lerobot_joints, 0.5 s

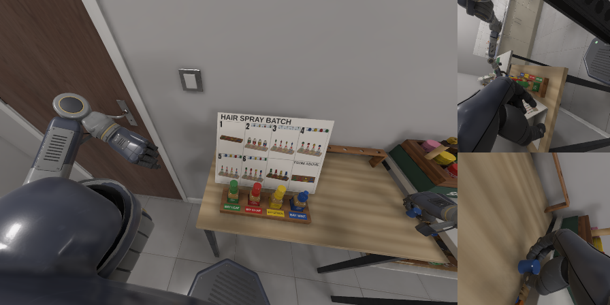R joints 77 71 -91 74 67 -39 -32, 562 -510 38, 18 -41 -89, 92 40 0, 19, tips 15 31 124, 24 64 125, 6 65 125, -10 40 59, -21 40 54. L joints 101 67 -62 95 119 -114 -110, 302 390 187, 40 -20 -90, 33 94 -6, 19, tips 15 -24 124, 15 -71 126, 7 -44 74, -10 -41 66, -22 -39 60. Torso joints 592. Base. Camera 105 30 592, 62 26 -74, 39 -92 0
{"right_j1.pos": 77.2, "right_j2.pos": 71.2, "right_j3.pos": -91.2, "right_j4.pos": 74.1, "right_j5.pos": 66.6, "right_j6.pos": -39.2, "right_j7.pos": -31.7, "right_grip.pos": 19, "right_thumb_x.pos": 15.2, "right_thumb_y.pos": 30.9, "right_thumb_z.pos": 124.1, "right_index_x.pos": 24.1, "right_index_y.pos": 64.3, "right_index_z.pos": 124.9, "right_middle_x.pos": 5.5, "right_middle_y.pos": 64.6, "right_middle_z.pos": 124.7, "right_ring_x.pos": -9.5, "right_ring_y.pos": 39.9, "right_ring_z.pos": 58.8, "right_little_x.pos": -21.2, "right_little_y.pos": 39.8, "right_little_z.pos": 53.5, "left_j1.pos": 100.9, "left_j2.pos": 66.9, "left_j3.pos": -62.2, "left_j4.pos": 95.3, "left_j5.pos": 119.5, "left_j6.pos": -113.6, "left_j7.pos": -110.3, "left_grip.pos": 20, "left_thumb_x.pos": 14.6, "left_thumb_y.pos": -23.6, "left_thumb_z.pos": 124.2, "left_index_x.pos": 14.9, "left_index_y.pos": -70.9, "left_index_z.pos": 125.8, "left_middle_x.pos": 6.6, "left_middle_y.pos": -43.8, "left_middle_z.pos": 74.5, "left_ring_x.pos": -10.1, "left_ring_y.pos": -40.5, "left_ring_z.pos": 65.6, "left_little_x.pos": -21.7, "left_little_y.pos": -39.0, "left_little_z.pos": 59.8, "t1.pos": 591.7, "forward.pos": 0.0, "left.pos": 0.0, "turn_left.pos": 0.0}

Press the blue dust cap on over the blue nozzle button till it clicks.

{"right_j1.pos": 79.6, "right_j2.pos": 75.2, "right_j3.pos": -90.5, "right_j4.pos": 94.6, "right_j5.pos": 53.8, "right_j6.pos": -50.3, "right_j7.pos": -8.6, "right_grip.pos": 4, "right_thumb_x.pos": 17.0, "right_thumb_y.pos": 50.9, "right_thumb_z.pos": 117.2, "right_index_x.pos": 22.1, "right_index_y.pos": 53.7, "right_index_z.pos": 121.6, "right_middle_x.pos": 5.3, "right_middle_y.pos": 54.1, "right_middle_z.pos": 120.7, "right_ring_x.pos": -10.5, "right_ring_y.pos": 41.6, "right_ring_z.pos": 56.6, "right_little_x.pos": -21.3, "right_little_y.pos": 41.1, "right_little_z.pos": 51.6, "left_j1.pos": 100.9, "left_j2.pos": 66.9, "left_j3.pos": -62.3, "left_j4.pos": 95.3, "left_j5.pos": 119.4, "left_j6.pos": -113.5, "left_j7.pos": -110.3, "left_grip.pos": 20, "left_thumb_x.pos": 14.7, "left_thumb_y.pos": -23.5, "left_thumb_z.pos": 124.2, "left_index_x.pos": 14.8, "left_index_y.pos": -70.6, "left_index_z.pos": 125.8, "left_middle_x.pos": 6.5, "left_middle_y.pos": -43.9, "left_middle_z.pos": 74.7, "left_ring_x.pos": -10.1, "left_ring_y.pos": -40.6, "left_ring_z.pos": 65.0, "left_little_x.pos": -20.9, "left_little_y.pos": -38.9, "left_little_z.pos": 58.9, "t1.pos": 592.3, "forward.pos": 0.2, "left.pos": -0.1, "turn_left.pos": 0.0}
